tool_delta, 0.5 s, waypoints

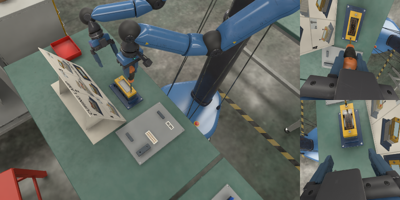R -163 872 704, 37 82 -44, -76 0 -65, 92. L -44 750 547, -1 100 0, 77 1 64, 31. Base. Camera 1824, 5 88 48, 100 -5 0

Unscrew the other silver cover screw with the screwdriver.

R500500500 L502500504500499500470 B500500500
